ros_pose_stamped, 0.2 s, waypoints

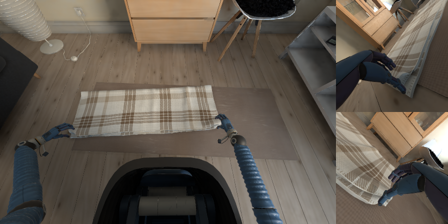R 588 -411 80, 42 5 -91, 90 13 42, 65, tips 15 2 143, 23 82 143, 6 82 142, -11 82 138. L 524 772 60, 34 -24 -91, -74 53 -42, 63, tips 15 -2 143, 23 -80 143, 6 -80 142, -11 -80 137. Camera 275 1 982, 42 -1 -91, -1 -100 1
right_pose: {position: {x: 0.5880, y: -0.4112, z: 0.0801}, orientation: {x: 0.640, y: 0.737, z: 0.162, w: 0.145}}
right_gripper: {position: 0.0648}
right_thumb: {thumb_x: 0.0147, thumb_y: 0.0019, thumb_z: 0.1430}
right_index: {index_x: 0.0229, index_y: 0.0817, index_z: 0.1425}
right_middle: {middle_x: 0.0060, middle_y: 0.0818, middle_z: 0.1421}
right_ring: {ring_x: -0.0108, ring_y: 0.0824, ring_z: 0.1378}
left_pose: {position: {x: 0.5243, y: 0.7723, z: 0.0605}, orientation: {x: -0.444, y: 0.870, z: -0.190, w: 0.097}}
left_gripper: {position: 0.0628}
left_thumb: {thumb_x: 0.0145, thumb_y: -0.0022, thumb_z: 0.1435}
left_index: {index_x: 0.0226, index_y: -0.0798, index_z: 0.1426}
left_middle: {middle_x: 0.0063, middle_y: -0.0801, middle_z: 0.1422}
left_ring: {ring_x: -0.0106, ring_y: -0.0805, ring_z: 0.1372}

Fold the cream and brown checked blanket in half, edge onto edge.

right_pose: {position: {x: 0.5740, y: -0.4196, z: 0.0952}, orientation: {x: 0.627, y: 0.748, z: 0.164, w: 0.142}}
right_gripper: {position: 0.0647}
right_thumb: {thumb_x: 0.0146, thumb_y: 0.0014, thumb_z: 0.1427}
right_index: {index_x: 0.0229, index_y: 0.0816, index_z: 0.1425}
right_middle: {middle_x: 0.0060, middle_y: 0.0826, middle_z: 0.1420}
right_ring: {ring_x: -0.0108, ring_y: 0.0826, ring_z: 0.1378}
left_pose: {position: {x: 0.5144, y: 0.7776, z: 0.0752}, orientation: {x: -0.444, y: 0.870, z: -0.190, w: 0.097}}
left_gripper: {position: 0.0630}
left_thumb: {thumb_x: 0.0146, thumb_y: -0.0021, thumb_z: 0.1435}
left_index: {index_x: 0.0227, index_y: -0.0798, index_z: 0.1426}
left_middle: {middle_x: 0.0060, middle_y: -0.0798, middle_z: 0.1424}
left_ring: {ring_x: -0.0108, ring_y: -0.0805, ring_z: 0.1372}
